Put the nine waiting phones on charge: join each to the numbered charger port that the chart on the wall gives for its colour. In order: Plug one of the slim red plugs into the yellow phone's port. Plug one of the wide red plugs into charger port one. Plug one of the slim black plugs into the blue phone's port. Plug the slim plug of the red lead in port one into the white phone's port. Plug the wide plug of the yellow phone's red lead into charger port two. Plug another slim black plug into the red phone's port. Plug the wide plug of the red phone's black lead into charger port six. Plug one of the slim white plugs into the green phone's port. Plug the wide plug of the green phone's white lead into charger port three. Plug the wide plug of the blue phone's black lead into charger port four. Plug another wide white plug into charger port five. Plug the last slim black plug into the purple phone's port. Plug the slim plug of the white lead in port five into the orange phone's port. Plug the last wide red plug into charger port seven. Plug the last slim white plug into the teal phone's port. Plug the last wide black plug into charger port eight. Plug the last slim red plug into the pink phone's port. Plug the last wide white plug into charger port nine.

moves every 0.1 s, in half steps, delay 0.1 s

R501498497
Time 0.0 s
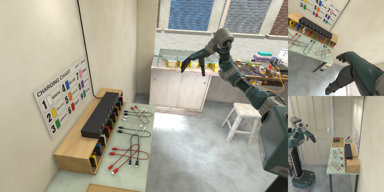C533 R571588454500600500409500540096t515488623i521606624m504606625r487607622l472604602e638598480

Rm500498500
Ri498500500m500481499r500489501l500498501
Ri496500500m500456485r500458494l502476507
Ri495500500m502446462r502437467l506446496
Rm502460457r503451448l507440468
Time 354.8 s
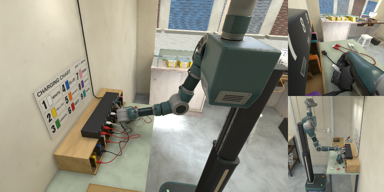C533 R472683463464586537568498573004t518535605i518564606m506543574r490540566l479539559e553627431

Rt501508496i501492497m500500497r500500497
Rt501507497i501492497m500500497r500500497l501501498
Rm500500497l501500498
Rt501507497m500500497r500500497l500500498
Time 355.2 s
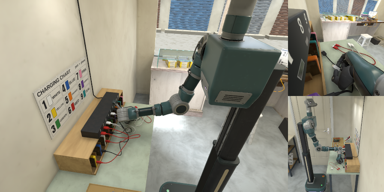C533 R473683463463586537569499573000t518538604i518561606m506543570r490541563l479540556e553627431

Rt501508497i501492497m500500497l500500498
R502500496501498502500m500500497r500500497l500500498
R503496498500494503500
R506490501500486503500t501508496i501491496m500500497r500501497l500501498
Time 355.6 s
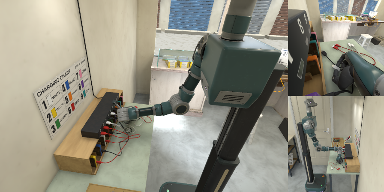C533 R473682463463585536568499573000t517538605i518561607m506544566r490541560l479540553e553627431

R509484505500476503500
R511480504501472502500t501505498i501494497m500501498r500501498e546510535
R511482504500472500500t501503500i501497499r500501498l500501499
R508484504500474500500m500501499
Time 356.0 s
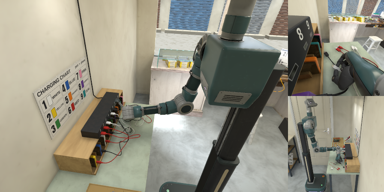C533 R474679464456585529555499583000t517538605i518561607m506544563r490542557l478541552e561629435

R505486503500474500500t501503499r500501499e534500537
R506490501500480500500e524498537
hold
R502498499
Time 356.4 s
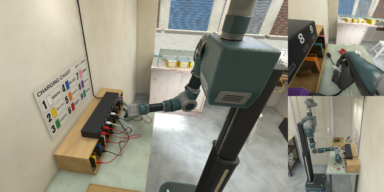C533 R475677464453585522542500591001t518537606i519561608m506545562r490543556l478542551e568630443

hold
hold
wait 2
R503498500
hold
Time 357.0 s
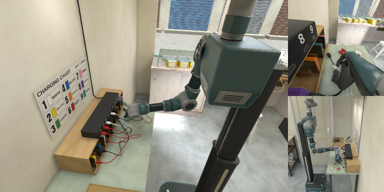C533 R475677464453585522542500591001t518537605i519561608m506545562r490543556l478542551e568630443

hold
hold
R504496499489498506500e513498520
R506492501476494511500
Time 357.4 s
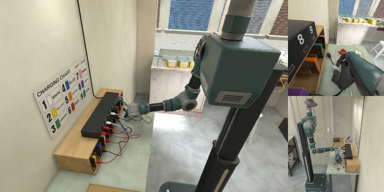C533 R475677464453585521542500591001t518537605i519561608m506545562r490543556l478542551e568630443

R507488505461492515500i500496498
R504486505452490517500e544494534
R502484506446488519500m500500501e544492539
R501486504444486519500t501504498i501495497e542490541
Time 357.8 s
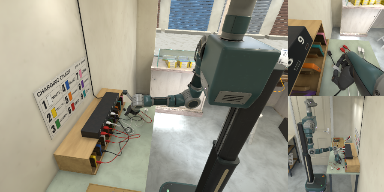C533 R475675465443582495535530589001t518537605i518561608m506545562r490543556l478542551e575629449

R501486504441488519500t500505498i501494497e534488537
R498488504441488516500t500506497i501493497e524486537
R497488502443488515500t501507497e516486536
R497490502441488513500t502508496i502492496m500500499
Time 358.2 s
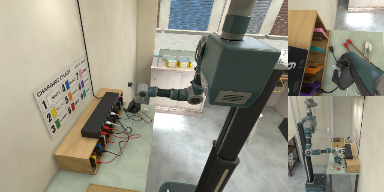C533 R474672464436565459522567571000t517537605i518560607m506545563r490543556l478542551e582627457

R498492501440488511500
R496494501440490511500
R494496499442490510500
R493496498443492509500
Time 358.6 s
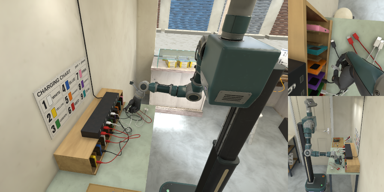C533 R473669464435536433511591539000t517538605i519560607m506545562r490543556l478542551e582625462

R492496496449494507500t501506497i500494497
R489496496457496506500t501505498i500495498
R485498494472498504500t501502499i500498499
R479500493486500501500m500500501
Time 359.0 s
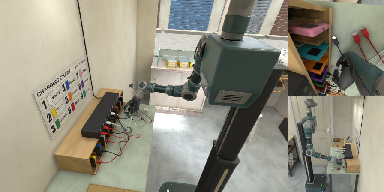C533 R471668463437509423505600507000t517538605i518560607m506545562r490543556l478542551e576624463

Ri500497499
R496500495
hold
hold
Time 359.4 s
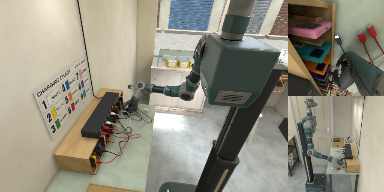C533 R468668463437506423505600503001t517537605i518561608m506545563r490543556l478542551e572624463

R496500498498490494500
R492502496497482490500
R488502497498486491500t501503499i501496498
R491504495i501497498
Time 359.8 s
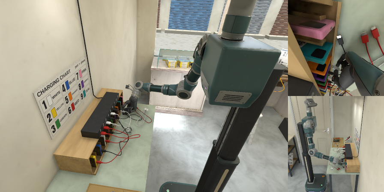C533 R467668462443507418509600502001t517537605i518561608m506545563r490543556l478542551e568623465

R495502494
hold
R500498497r500500501
hold
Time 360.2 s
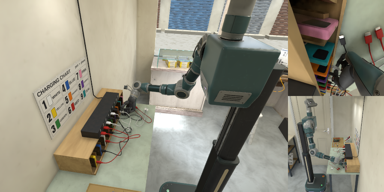C533 R466669462443508418510599502001t517537605i518561607m506545563r490543556l478542551e565622466

hold
hold
R499498498
R497500500
R496500501
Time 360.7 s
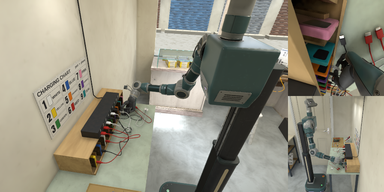C533 R466669462443508418510599502001t517537605i518561607m506545563r490543557l478542551e565622466

R496500501
R497498500
R496498498
R496498498r499501499
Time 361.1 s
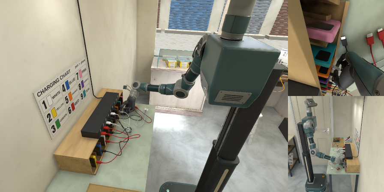C533 R464669462443508418510599502001t517537605i518561607m506545563r490543557l478542551e564622466

R494498499
Rt501504499i500495498
Rt501505498
Ri501493497
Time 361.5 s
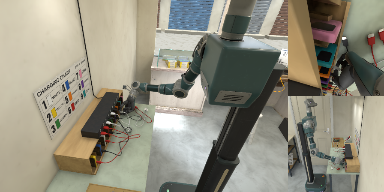C533 R464669463443508418511599502000t517538605i518561607m506545563r489543556l478542551e563622466

Rt502506497
Rt502508496i502491496
R503498498m500500499
R508498497
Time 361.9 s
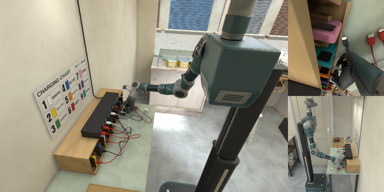C533 R464669463443508418511599502000t517538605i518561607m506545563r489543556l478542551e563622466

R509498495i501492496
R511500494t501504498i500495498
Rt501502499i500497499
R503500498m500500501
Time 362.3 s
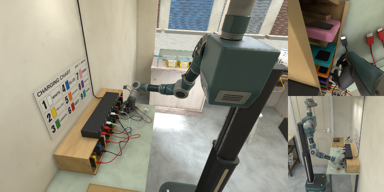C533 R465669462443508418510599503000t518538605i518560607m506545562r489543556l478542551e564622466

hold
hold
hold
R501500494
R499502493
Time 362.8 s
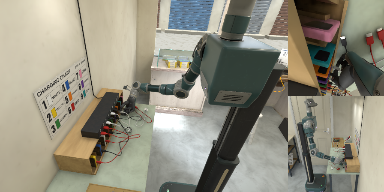C533 R465669462443508418510599502001t518537605i518560607m506545563r489543556l478542551e564622466

hold
R499500496t500504498
R498500497t500505498i501496498
R498500497t501506497i501495497
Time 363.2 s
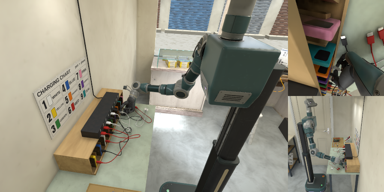C533 R465670462443508418510599503001t518537605i518560607m506545563r489543556l478542551e564622465

R496500498t501507497i501494497
R497500500498500501500t501508496i501493496
R498500501t501509496i501492496m500500499
R497500502
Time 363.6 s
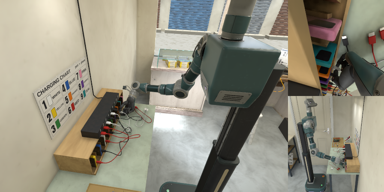C533 R464670462443508418511599503000t517537605i518560607m506545563r489543556l478542551e563622465

R497500502
R498500504
hold
hold
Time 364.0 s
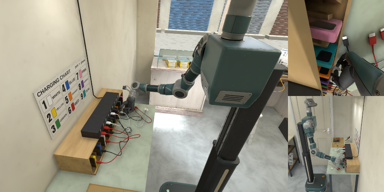C533 R464670462443508418511599502000t517537605i518559607m506545562r489543556l478542551e562622466

hold
R500498500t503513493i502489494
R500498497t503514492i502488493
hold
Rt503514492
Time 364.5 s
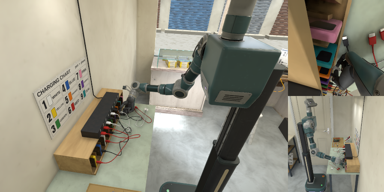C533 R464670462443508418511599502000t517538605i518559607m506545562r489543556l478542551e562622466

R499500496
hold
R499500496
R499500496
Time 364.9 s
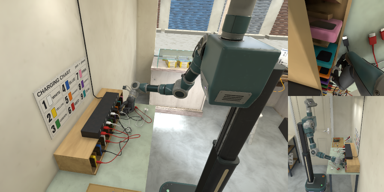C533 R463670462443508418510599502000t517538605i518559607m506545562r489543556l478542551e562622465

hold
R498500494
hold
R496498495
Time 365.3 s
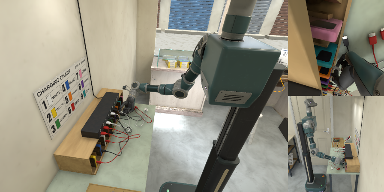C533 R463670462443508418510599502000t517538605i518559607m506545562r489543556l478542551e562622465

hold
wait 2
R497498500
Rt503512493i502489495
R497498502
